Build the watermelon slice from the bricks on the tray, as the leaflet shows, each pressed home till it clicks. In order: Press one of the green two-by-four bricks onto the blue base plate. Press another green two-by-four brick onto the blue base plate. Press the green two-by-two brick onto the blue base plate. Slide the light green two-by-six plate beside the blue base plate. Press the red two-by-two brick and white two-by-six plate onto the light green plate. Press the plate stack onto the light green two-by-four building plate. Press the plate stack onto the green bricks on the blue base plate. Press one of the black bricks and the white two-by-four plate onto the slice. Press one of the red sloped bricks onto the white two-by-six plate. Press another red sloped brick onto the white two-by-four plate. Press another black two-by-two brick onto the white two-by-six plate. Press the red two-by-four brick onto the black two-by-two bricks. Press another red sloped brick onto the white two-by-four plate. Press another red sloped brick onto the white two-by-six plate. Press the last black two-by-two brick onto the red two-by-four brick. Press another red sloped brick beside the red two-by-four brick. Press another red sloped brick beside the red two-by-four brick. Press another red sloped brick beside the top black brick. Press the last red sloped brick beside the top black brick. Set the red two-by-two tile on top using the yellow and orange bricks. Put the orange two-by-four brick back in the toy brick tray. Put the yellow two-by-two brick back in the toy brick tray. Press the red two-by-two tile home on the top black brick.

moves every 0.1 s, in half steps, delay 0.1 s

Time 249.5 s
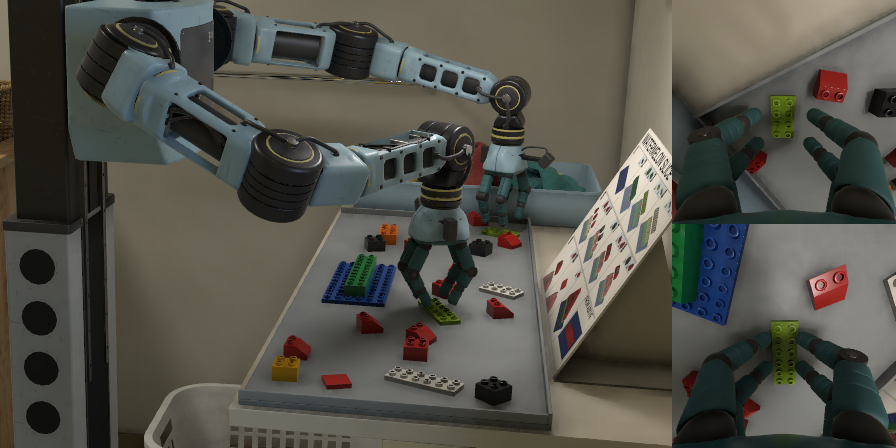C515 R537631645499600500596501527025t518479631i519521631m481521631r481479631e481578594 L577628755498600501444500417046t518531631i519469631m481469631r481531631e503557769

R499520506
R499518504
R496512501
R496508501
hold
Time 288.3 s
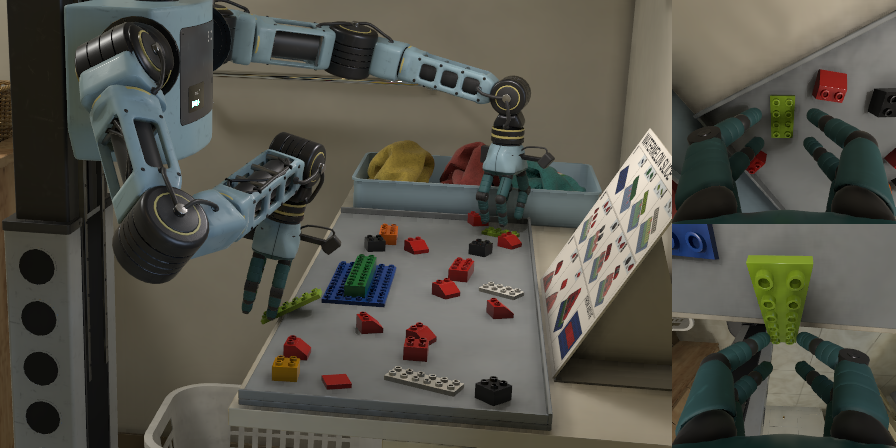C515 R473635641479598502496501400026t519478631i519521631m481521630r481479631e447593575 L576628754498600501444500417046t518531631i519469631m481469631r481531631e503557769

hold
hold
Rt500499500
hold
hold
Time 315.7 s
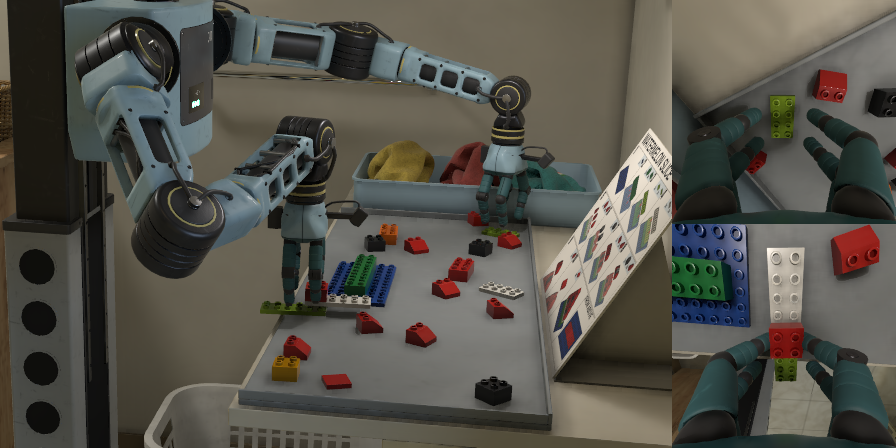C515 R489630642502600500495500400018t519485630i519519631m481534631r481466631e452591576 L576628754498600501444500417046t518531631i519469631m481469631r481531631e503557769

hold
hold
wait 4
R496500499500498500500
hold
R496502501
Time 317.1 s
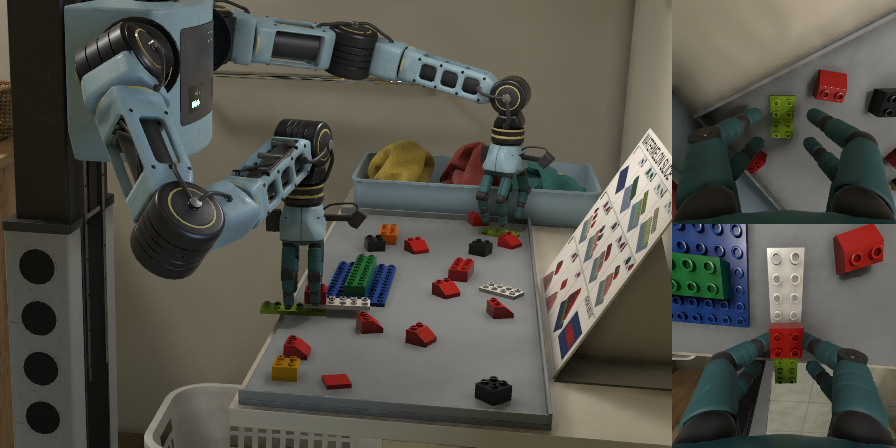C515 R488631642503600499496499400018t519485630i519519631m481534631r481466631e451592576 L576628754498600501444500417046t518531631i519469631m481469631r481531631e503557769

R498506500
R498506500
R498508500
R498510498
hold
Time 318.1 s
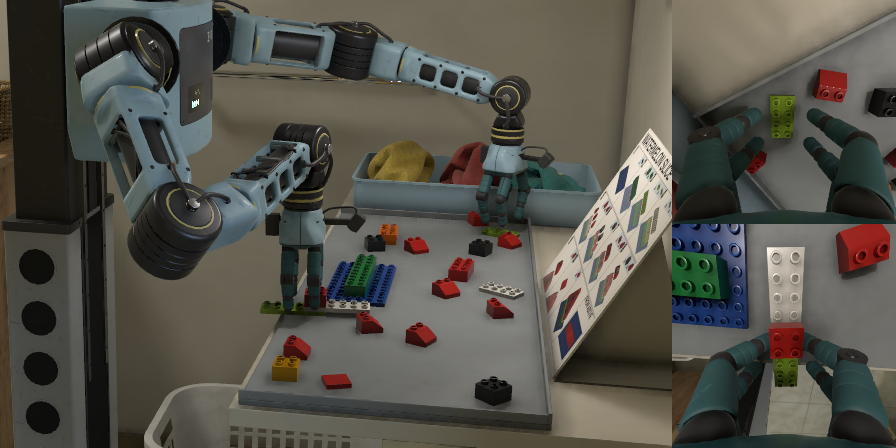C515 R488632642503600499496499400018t519485630i519519631m481534631r481466631e451592576 L576628754498600501444500417046t518531631i519469631m481469631r481531631e503557769

hold
R500506500
R500508500
R500510498
R498512498
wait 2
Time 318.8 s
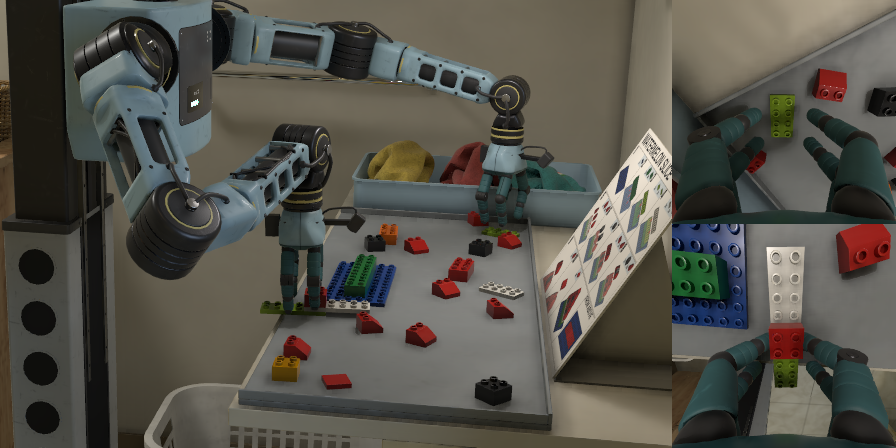C515 R488633642504600499496499400018t518485630i519519630m481534631r481466631e451592576 L576628755498600501444500417046t518531631i519469631m481469631r481531631e503557769

R500512498
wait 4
R500508498t500513495i500477490
R500504498t500501500i500501500e504494497
R498502498t500498500i500502500m500502500r500498500
R498500498t500496500i500504500m500505500r500495500
Rt500488500i500507500
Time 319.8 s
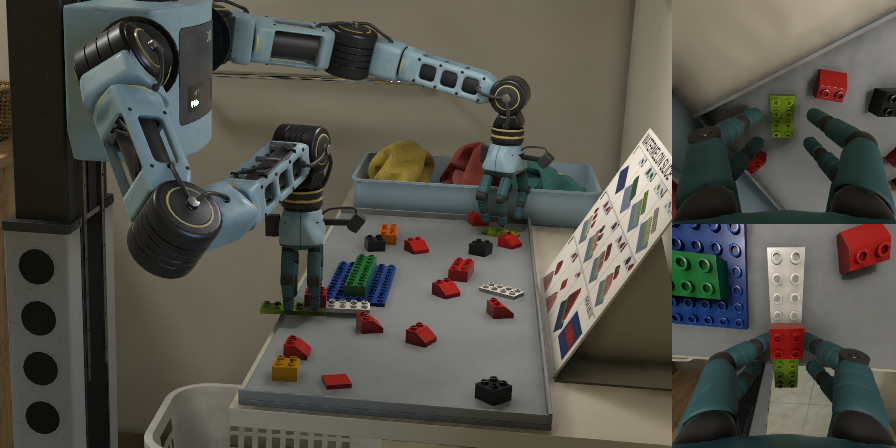C515 R488633642503600499496499400022t518484631i519522631m481534631r481466631e451591576 L576628755498600501444500417046t518531631i519469631m481469631r481531631e503557769

Rt500486500i500508500m500501500r500499500
R498496500t500489500i500505500m500496500r500504500
R498494500t500496500m500492500r500508500 L496496499
R498478500500496500500 L489486491
R498458498500492500500 L481472480
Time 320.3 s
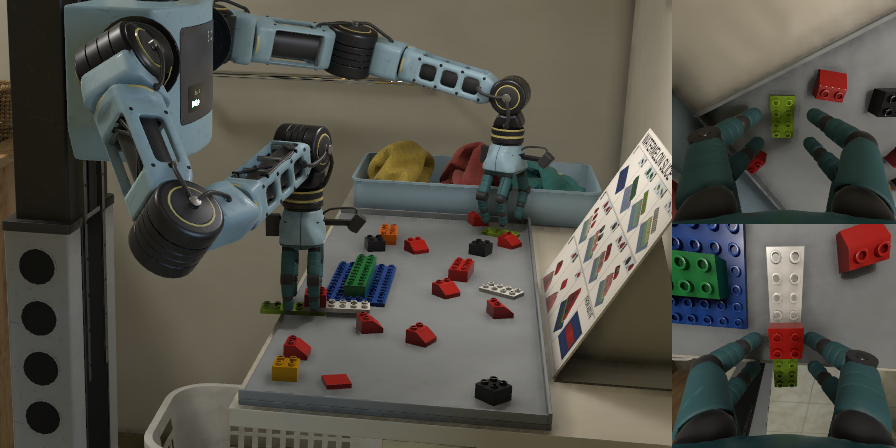C515 R488632642503600499496499400043t518470631i519529631m481534631r481466631e451591576 L576628754498600501444500417046t518531631i519469631m481469631r481531631e503557769

R499444490500484500500r500503500 L467458466
R499440480500476500500 L455448451
R501452464500466502500 L445452439500496500500e486468530
R502468451500458502500 L438462431500492500500
R503482443500452502500 L434476426498488502500
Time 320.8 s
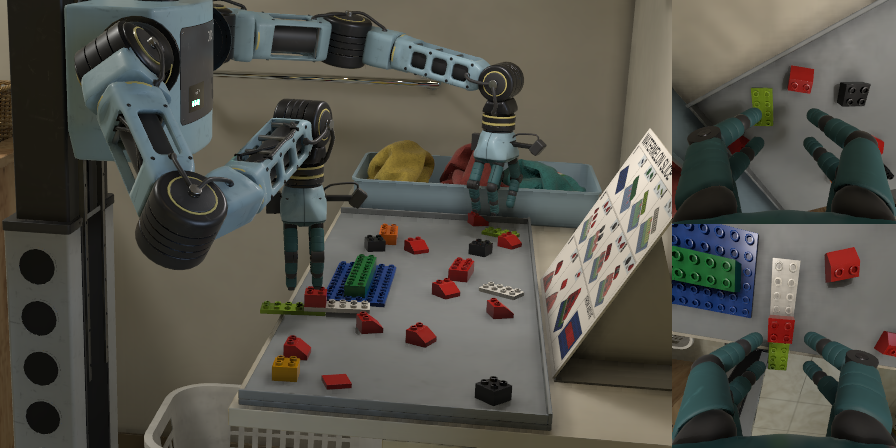C515 R488622639503600500509500400042t518470631i519529631m481530631r481471631e453587573 L570620747499600501444500417046t518531631i519469631m481469631r481531631e500552775

R504488441500450500500 L429484423498486502500
R504488441498450500500 L427490421498486502500
R502490441498452500500 L427492419500486502500
R502488441498452502500 L427494419500486502500
R502490441500452502500 L428494417498486502500
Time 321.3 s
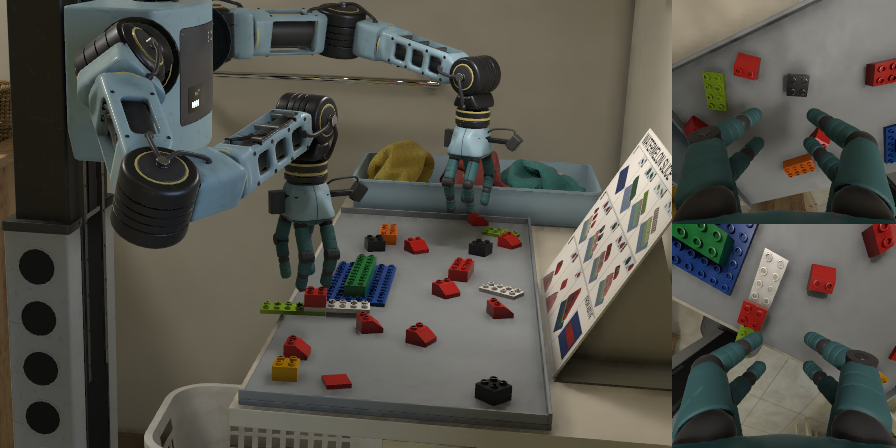C515 R489619627502600500543500410042t518470631i519529631m481530631r481471631e446578565 L556617731499600501452500412046t518531631i519469631m481469631r481531631e498549779

R504490441500450502500 L429494419498486500500
R504490441500450500500 L429492419498486500500
R504488441500450500500 L427492419500486500500
R502488441498452500500 L427492419500486502500
R503488443498452500500 L429494419498486502500e519492463
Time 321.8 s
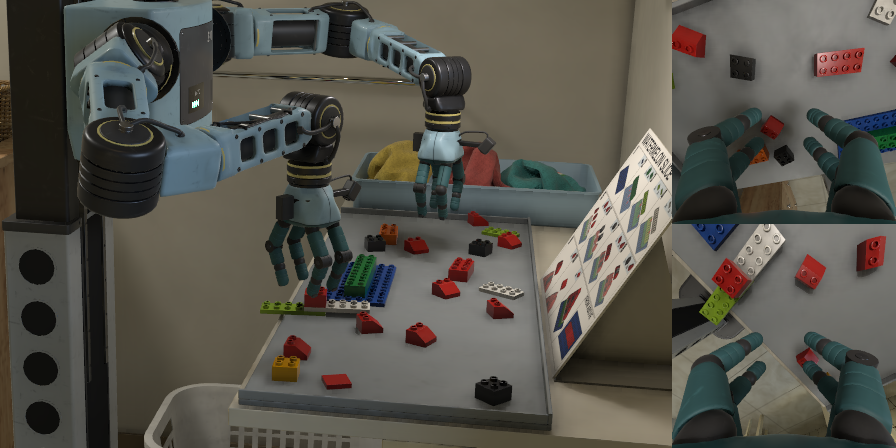C515 R490617614501600501572500431042t518470631i519529631m481530631r481471631e438568559 L541615714499600501461500408046t518531631i519469631m481469631r481531631e500549776

R503490447498452500500 L429494419498486502500
R502492455500450502500 L429492421498488500500
R501496464500450500500 L429492421500488500500
R502498471500450500500 L429492421500486500500
R503500477500452500500 L429494421498486500500
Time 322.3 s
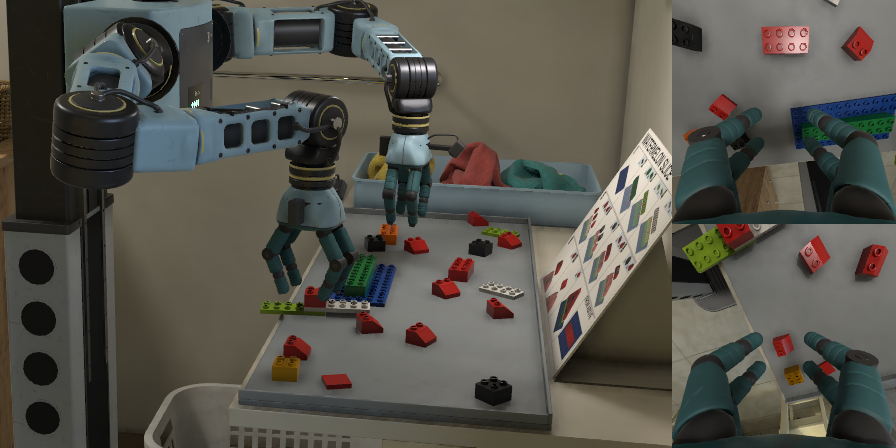C515 R491615603500600501592501461042t518470631i519529631m481530631r481471631e431560556 L527614696499600501471500404046t518531631i519469631m481469631r481531631e504547767

R503500479498452500500 L429494421498486500500
R503498479498452500500 L429496421498486502500
R503498479500450500500 L433498418498488502500
R501498480500452500500 L435502418498488500500
R501498480500452500500 L438506415500488500500
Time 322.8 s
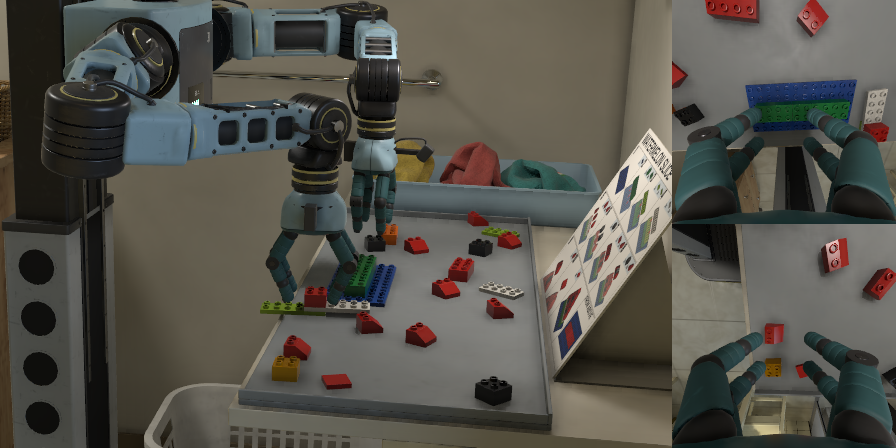C515 R492615598499600500600501495042t518470631i519529631m481530631r481471631e429558556 L512613679498600501481500402046t518531631i519469631m481469631r481531631e509547754

R501498480500452498500 L440508413500488500500
R501498480500450498500 L442510413498488500500
R503500479500450500500 L442510413498490500500
R504500481500450500500 L444514415498488500500
R504500481498452500500 L444516415498490500500
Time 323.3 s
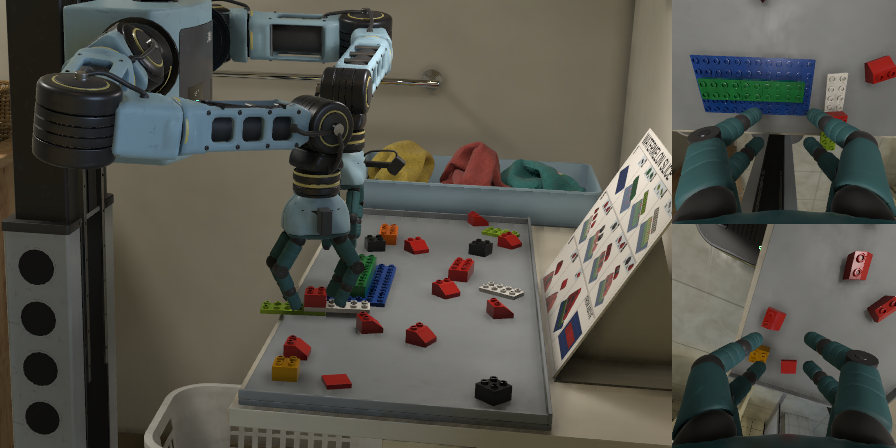C515 R493616593500600501595500531042t518470631i519529631m481530631r481471631e427555555 L500615660498600501489501401046t518531631i519469631m481469631r481531631e510549735

R501498480498452500500 L445524419498490500500
R501498480500452500500 L450528424498492498500
R502498484500460500500 L462534440498494498500
R501498490500468500500 L472536459
L485528478
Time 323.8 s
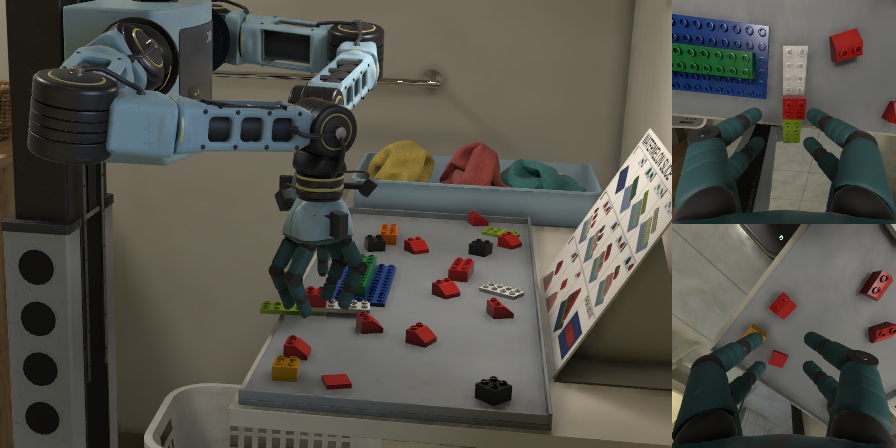C515 R494616588499600500579501561042t518470631i519529631m481530631r481471631e426554555 L490620643498600501496501400046t518531631i519469631m481469631r481531631e505553716

R500498500500490498500
hold
hold
hold
hold
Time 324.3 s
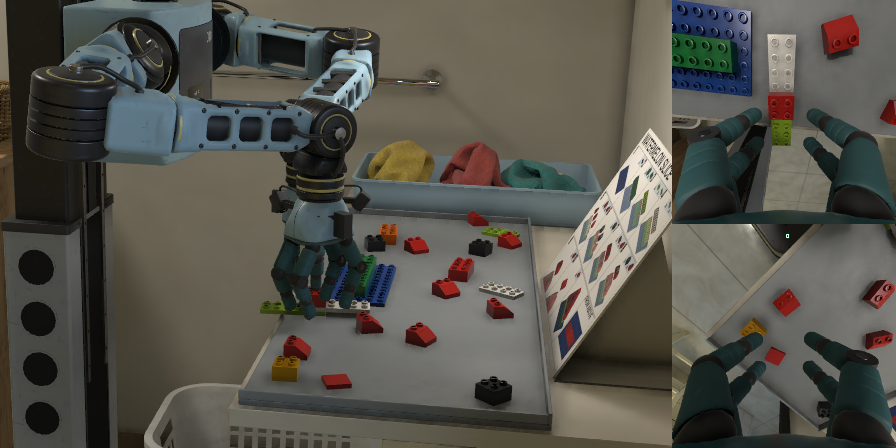C515 R494616588500600500573500568042t518470631i519529631m481530631r481471631e426553555 L488624640498600500496500400046t518531631i519469631m481469631r481531631e504555713

hold
hold
hold
R499498504 L501500506
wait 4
L499504504
L499508506
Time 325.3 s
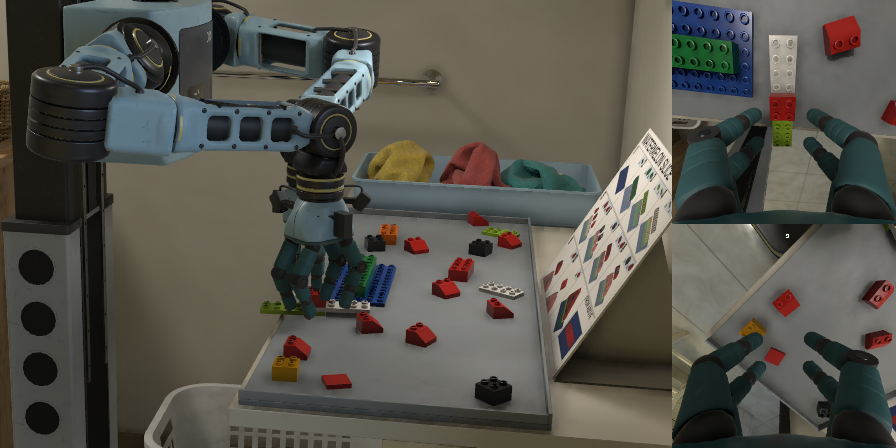C515 R494616588500600500574500568042t518470631i519529631m481530631r481471631e426553555 L488624641498600500496500400046t518531631i519469631m481469631r481531631e504555714

L497518506
L497526506
L497530506
L497532506
L497526504
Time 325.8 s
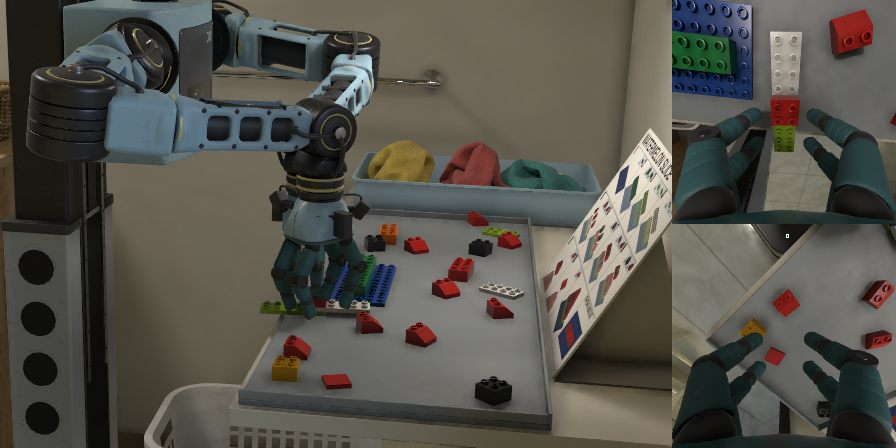C515 R494616588500600500574500568042t518470631i519529631m481530631r481471631e426553555 L488628642498600500496500400046t518531631i519469631m481469631r481531631e504557714

L496520503
hold
hold
hold
hold
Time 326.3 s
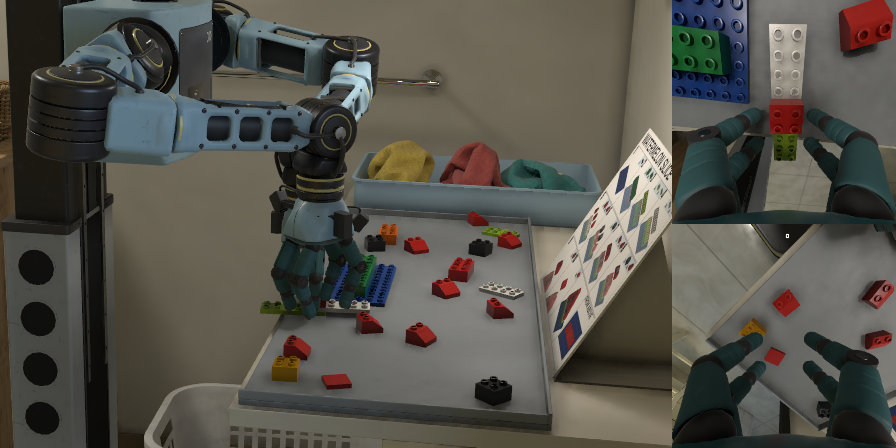C515 R494616588500600500574500568042t518470631i519529631m481530631r481471631e426553555 L488632642498600500496500400046t518531631i519469631m481469631r481531631e504559714

Lt500495500i500505500m500505500r500495500
hold
Lt500495500m500505500r500494500
Lt500495500i500505500m500505500r500494500
Lt500495500i500505500m500505500r500494500
Lt500495500m500505500r500494500
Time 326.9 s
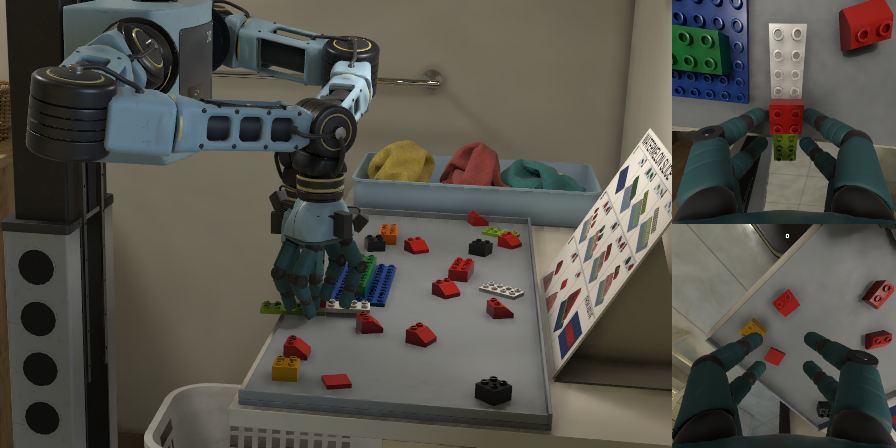C515 R494616588500600500574500568042t518470631i519529631m481530631r481471631e426553555 L488632642498600500496500400036t518526631i519474631m481474631r481525631e504559714

Lt500495500i500505500m500505500r500494500
Lt500499500i500501500m500505500r500494500
Li500499500m500505500r500494500
Lm500505500r500494500
Lm500505500r500494500
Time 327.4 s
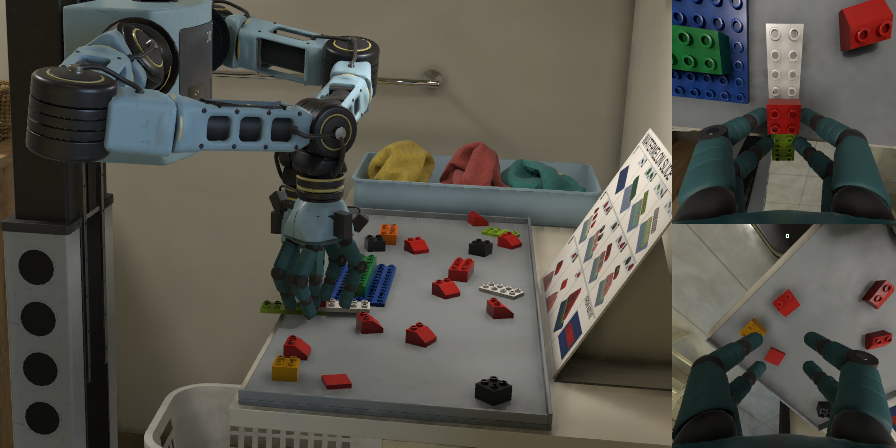C515 R494616588500600500574500568042t518470631i519529631m481530631r481471631e426553555 L488632642498600500496500400030t518522631i519476631m481481631r481517631e504559714

Lm500505500r500494500
Lm500505500r500494500
Lm500505500r500494500
Lm500505500r500494500
Lm500505500
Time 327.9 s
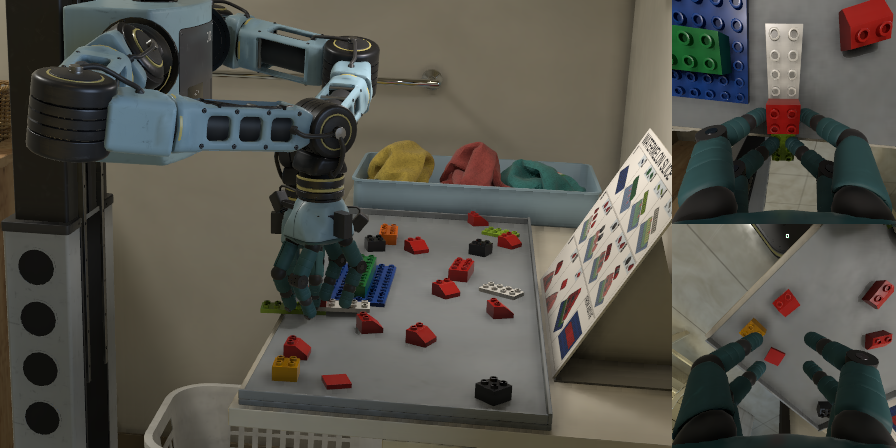C515 R494616588500600500574500568042t518470631i519529631m481530631r481471631e426553555 L488632642498600500496500400031t518522631i519476631m481488631r481509631e504559714

Lm500505500
Lm500505500
Lt500492498i500512497m500510495r500488494
L498498502t500482493i500527490m500524485r500474484
L498494502t500473487i500539479m500535473r500463471
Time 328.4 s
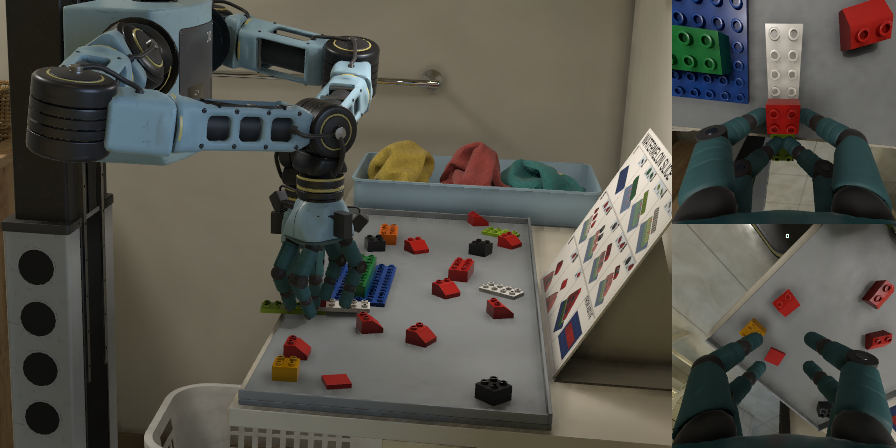C515 R494616588500600500574500568042t518470631i519529631m481530631r481471631e426553555 L488632642498600500496500400028t518521631i519477631m481493631r481505632e504559714

L498488502t500472486i500541476m500537470r500462468
L498480502i500542475r500462467
L498474502r500462468
L500468502
L500466502
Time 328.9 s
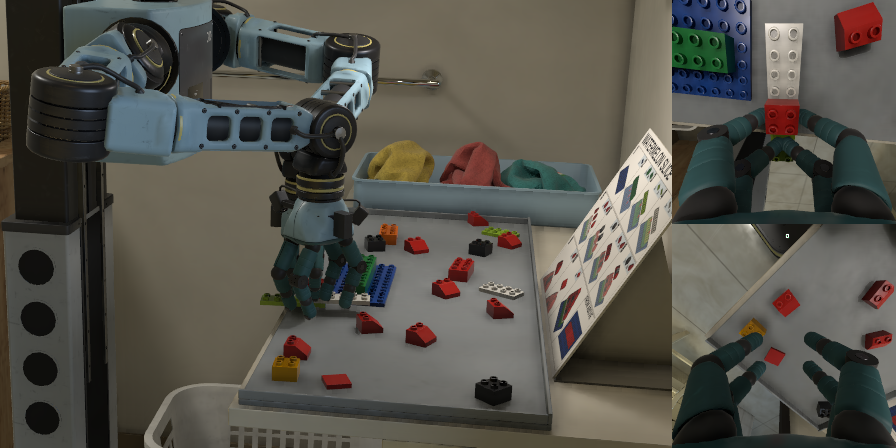C515 R494616588500600500574500568042t518470631i519529631m481530631r481471631e426553555 L488629642499600500496500400025t518519630i519478631m481494630r481503631e504558714

L498468502
L498474502
hold
L498492502
hold
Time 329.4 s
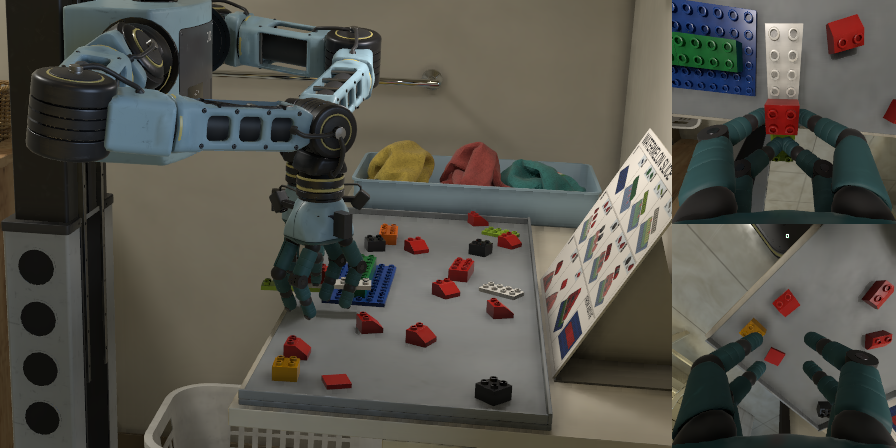C515 R494616588500600500574500568042t518470631i519529631m481530631r481471631e426553555 L488624642499600500496500400025t518519630i519478631m481494630r481503631e504555715

hold
hold
L508488515
L518478532
L534470558500504500500
L547470579500506500500
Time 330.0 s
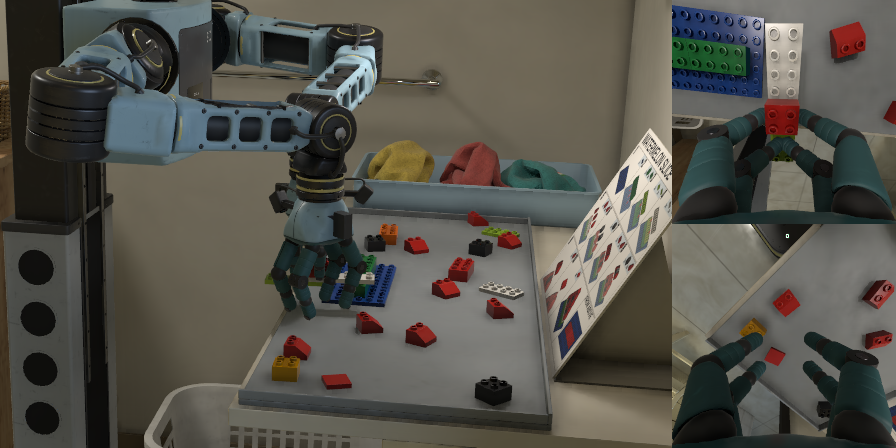C515 R494616588500600500574500568042t518470631i519529631m481530631r481471631e426553555 L490621645499600500496500400025t518519630i519478631m481494630r481503631e505554717

L557478593500510500500
L560488603502514500500
L563496607502516500500
L563500609504518499500
L563502611504518499500
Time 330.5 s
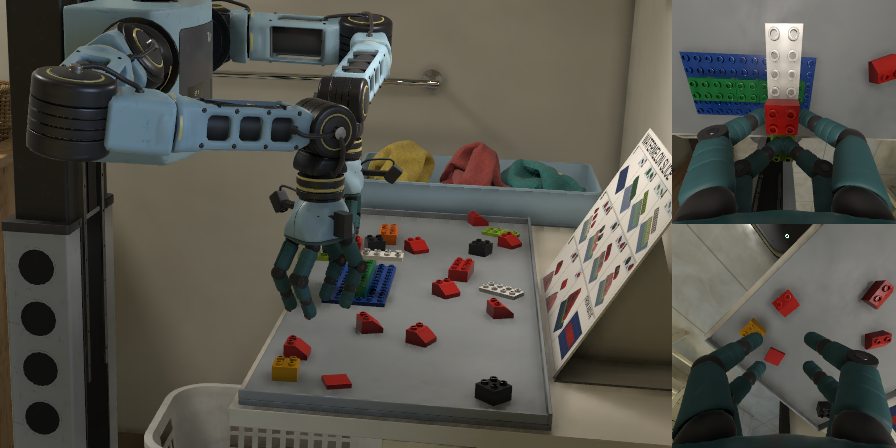C515 R495616588500600500573500568042t518470631i519529631m481530631r481471631e426553555 L502618664499600500488500401025t518519630i519478631m481494630r481503631e510551736

L563502611502518500500e491486600
L563500609502516500500
R496498503 L563498609502516500500
L563498609504516499500
L561500609504518499500
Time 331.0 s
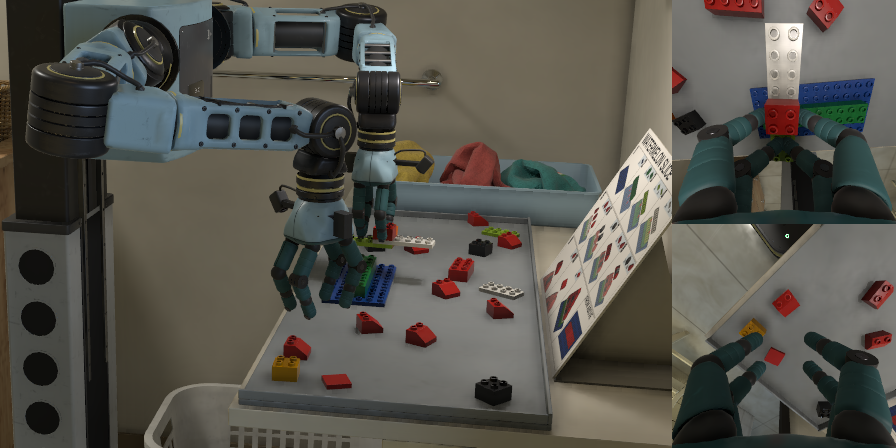C515 R494615588500600500574500568042t518470631i519529631m481530631r481471631e426552555 L516618687499600501475501403025t518519630i519478631m481494630r481503631e508548758

L561500609502518500500
L561500609502518500500
L561500609502516500500
L561500609502516498500
L563500607502516498500
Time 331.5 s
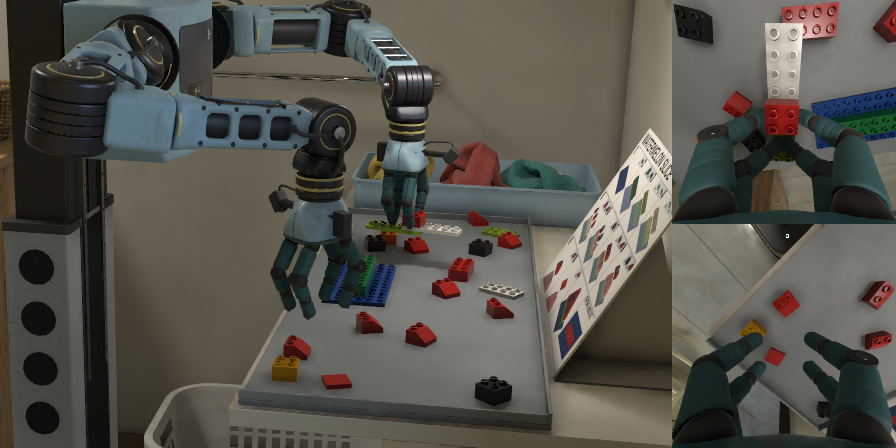C515 R494615588500600500574500568042t518470631i519529631m481530631r481471631e426552555 L529618709499600502463501407025t518519630i519478631m481494630r481503631e501548775

L563502607502516498500
L563502607504518499500
L561502609504518499500t500474488i500542474
L561500609502516500500
L561500609502516498500
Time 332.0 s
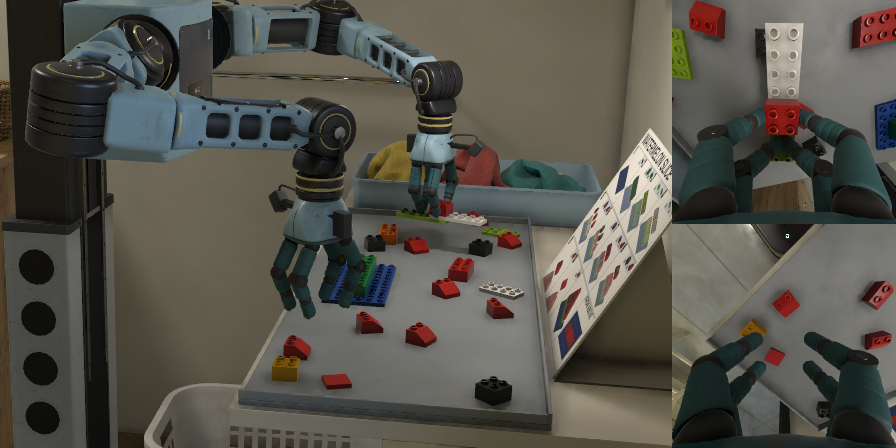C515 R494615588500600500574500568042t518470631i519529631m481530631r481471631e426552555 L542619732500600503452503412025t518519630i519478631m481494630r481503631e494548785

L563504607502514498500
L562510605502514498500
L562522601e502506500
L556534591
L543540569
